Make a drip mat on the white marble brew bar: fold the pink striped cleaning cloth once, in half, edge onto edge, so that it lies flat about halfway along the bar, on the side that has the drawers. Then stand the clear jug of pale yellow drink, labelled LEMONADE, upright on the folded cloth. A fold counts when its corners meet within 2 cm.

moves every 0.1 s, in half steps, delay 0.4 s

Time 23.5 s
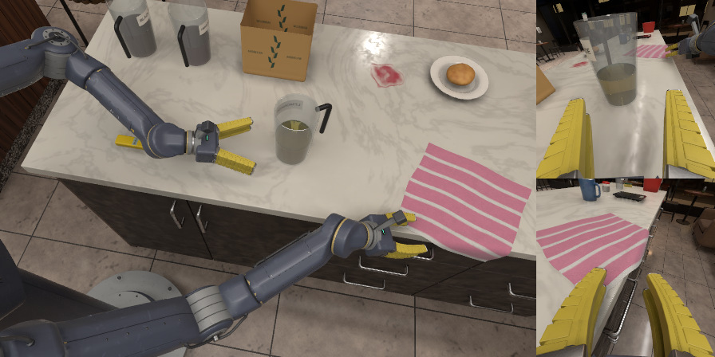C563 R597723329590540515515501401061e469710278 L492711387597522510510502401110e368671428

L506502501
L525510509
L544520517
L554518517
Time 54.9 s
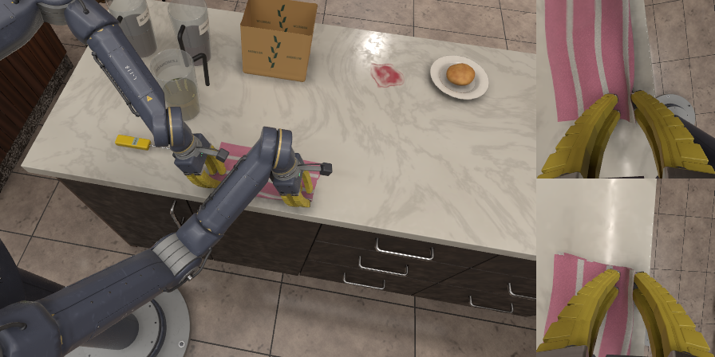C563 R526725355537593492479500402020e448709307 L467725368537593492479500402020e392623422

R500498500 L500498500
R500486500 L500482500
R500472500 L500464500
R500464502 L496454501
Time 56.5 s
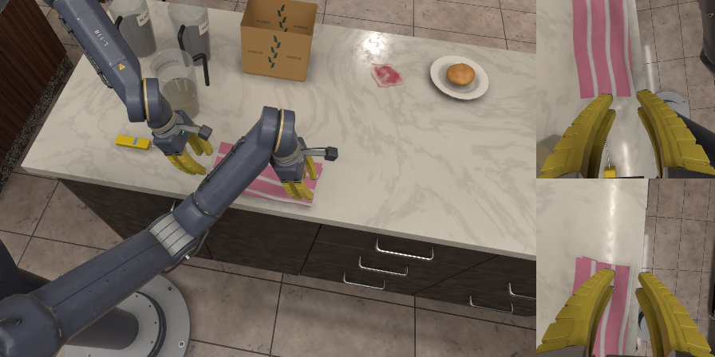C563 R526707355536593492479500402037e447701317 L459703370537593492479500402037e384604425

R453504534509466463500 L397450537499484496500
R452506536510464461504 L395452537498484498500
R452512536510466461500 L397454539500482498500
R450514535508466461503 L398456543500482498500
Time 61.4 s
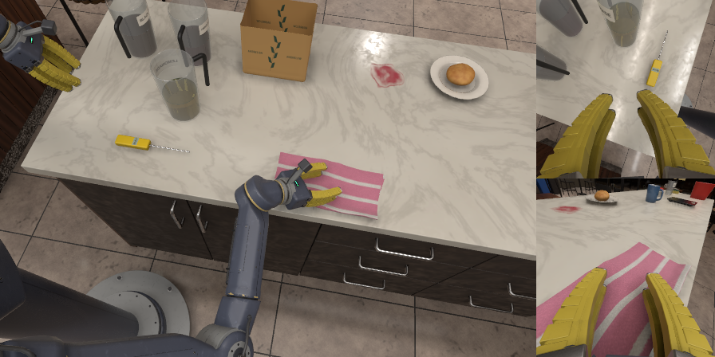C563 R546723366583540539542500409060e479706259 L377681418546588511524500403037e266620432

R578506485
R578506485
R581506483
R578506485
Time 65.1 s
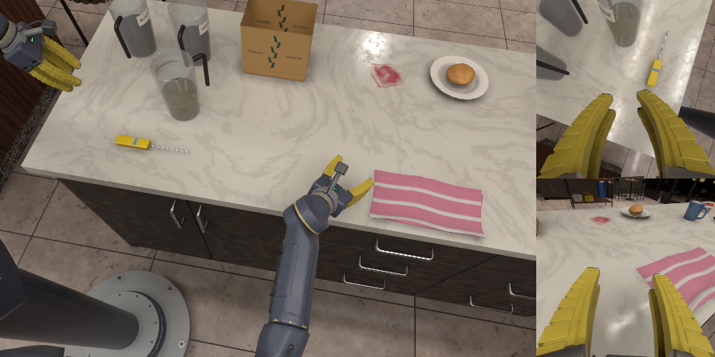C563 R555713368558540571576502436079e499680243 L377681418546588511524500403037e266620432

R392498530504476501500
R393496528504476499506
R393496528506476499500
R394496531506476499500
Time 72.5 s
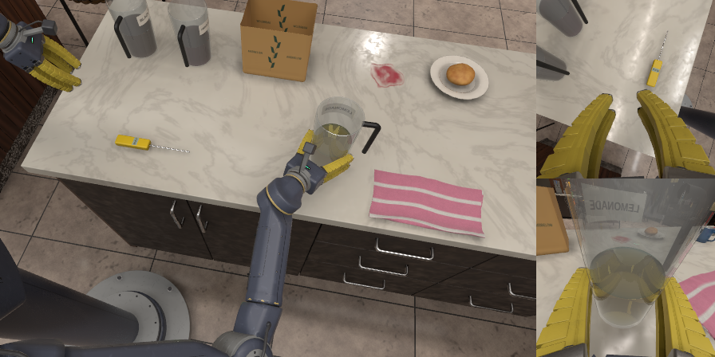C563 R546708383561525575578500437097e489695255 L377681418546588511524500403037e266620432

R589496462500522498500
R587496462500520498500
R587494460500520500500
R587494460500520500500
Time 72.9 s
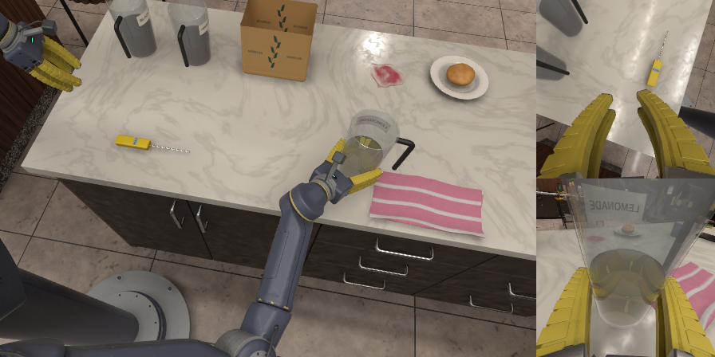C563 R565708374571525566568500426097e491693255 L377681418546588511524500403037e266620432

R587496462500520498500
R587496462500520498500
R585496461500520500500
R581498463500520500500
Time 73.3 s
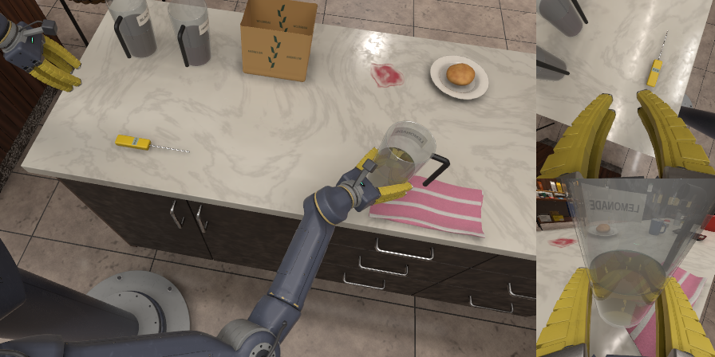C563 R584708366580525554556500417097e492690259 L377681418546588511524500403037e266620432

R569504469500518498500
R542522482498512498500
R518534493
R502530500
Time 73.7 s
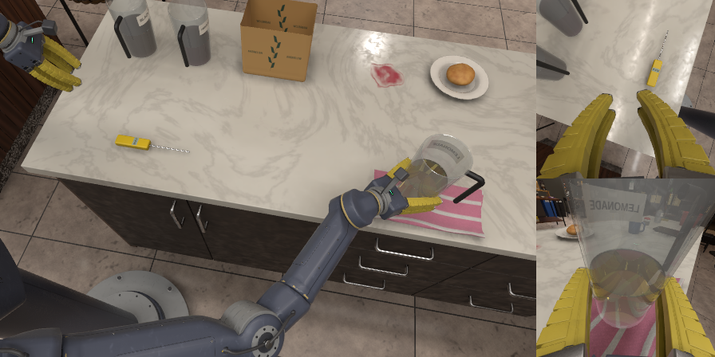C563 R603708357587525542543501410097e494685267 L377681418546588511524500403037e266620432

R498520502500500500500
R498510502
hold
hold
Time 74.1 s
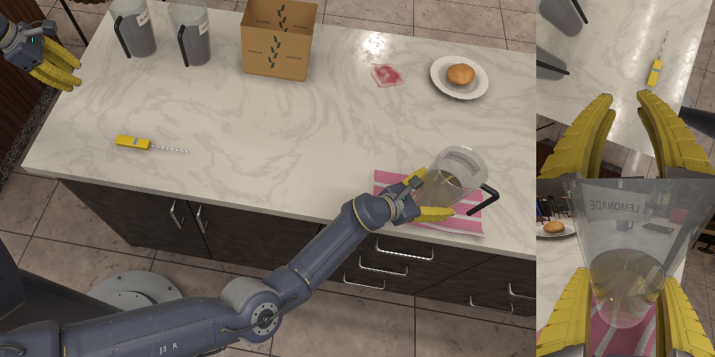C563 R611714354590524536537500407097e494681277 L377681418545588511524500403037e266620432

hold
R498500500
R498502500
hold
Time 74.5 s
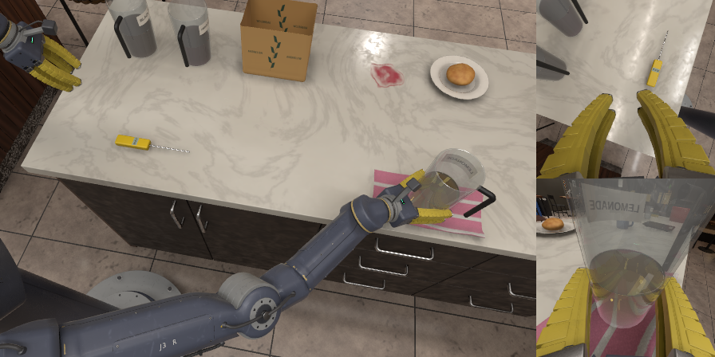C563 R611716354590525536537500407097e493682279 L377681418546588511524500403037e266620432

hold
R500504500500500500512
hold
hold
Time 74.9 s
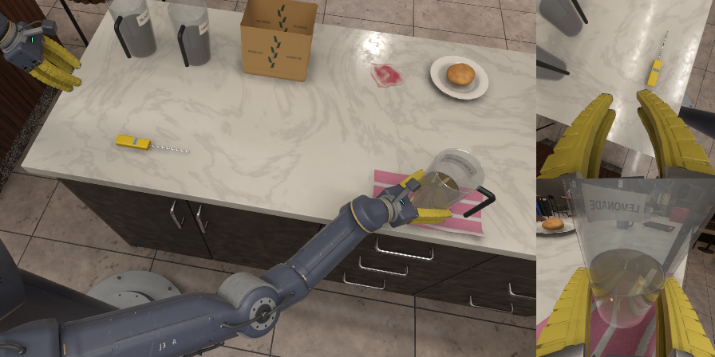C563 R611716354590524536537500407097e493682280 L377681418546588511524500403037e266620432

hold
hold
hold
R496500499
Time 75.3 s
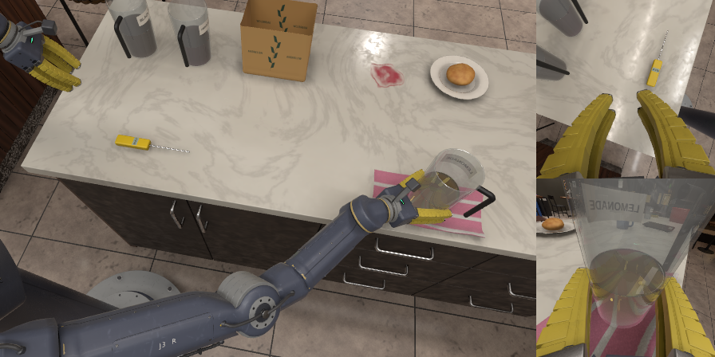C563 R611716354590524536537500407098e492682280 L377681418546588511524500403037e266620432

R481498492
R465494483
R446490475e490554417
R432486473
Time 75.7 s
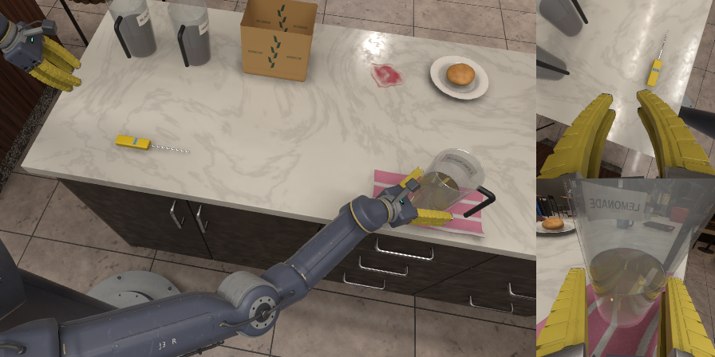C563 R611717354590524536537500407110e492682280 L377681418546588511524500403037e266620432

R421482468
R417474466
R423460467
R434444471
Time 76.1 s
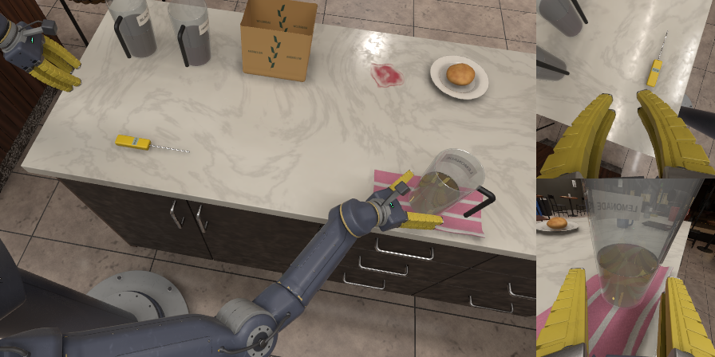C563 R602715350590525536537500407110e491689268 L377681418546588511524500403037e266620432

R441430476
R449426480
R468452488
hold
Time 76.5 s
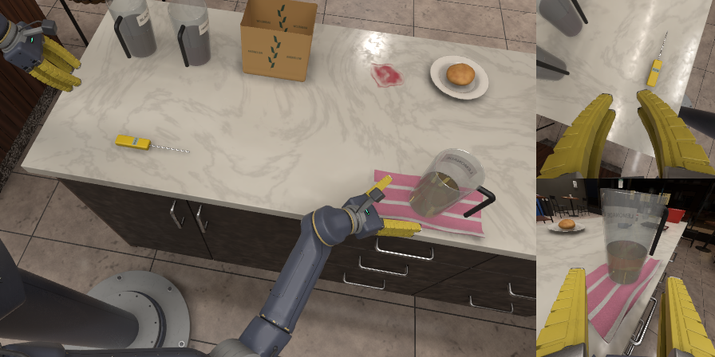C563 R585708343590525536537500407110e487698250 L377681418546588511524500403037e266620432

R502498500
hold
hold
hold
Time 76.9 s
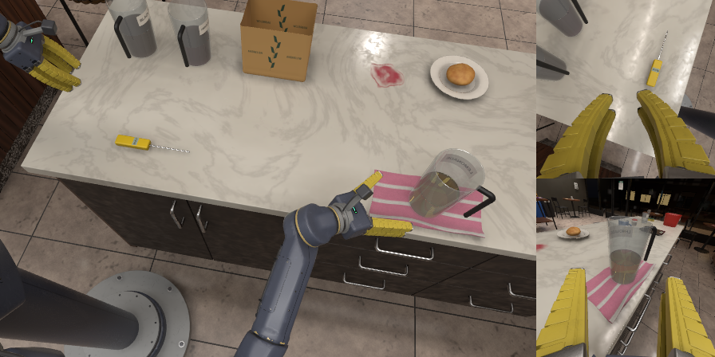C563 R576697340590525536537500407110e487698242 L377681418546588511524500403037e266620432

hold
hold
hold
hold
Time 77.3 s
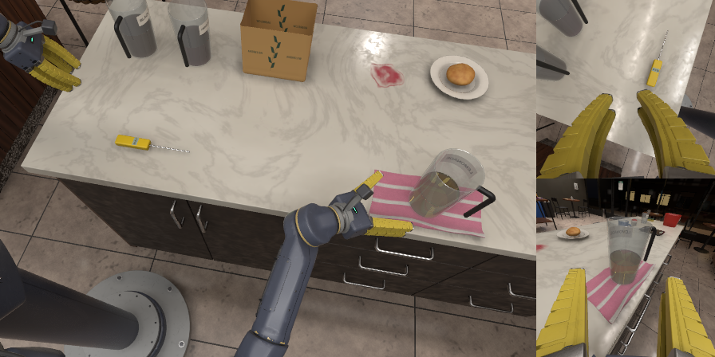C563 R576697340590524536537500407110e487698242 L377681418546588511524500403037e266620432

hold
hold
hold
hold
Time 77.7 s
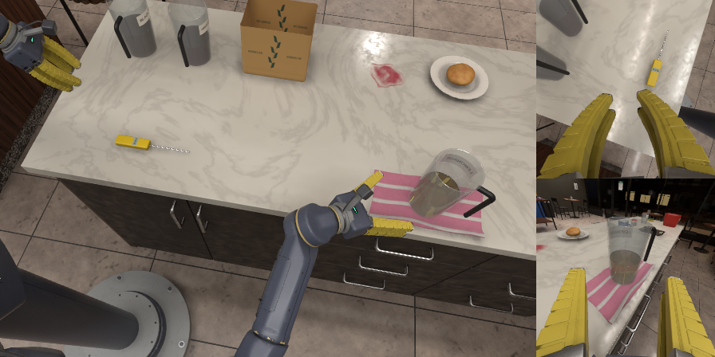C563 R576697340590524536537500407110e487698242 L377681418546588511524500403037e266620432

hold
hold
hold
hold
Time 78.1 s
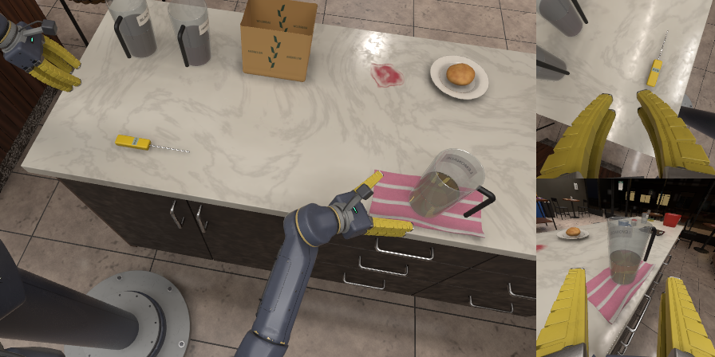C563 R576697340590524536537500407110e487698242 L377681418546588511524500403037e266620432

done
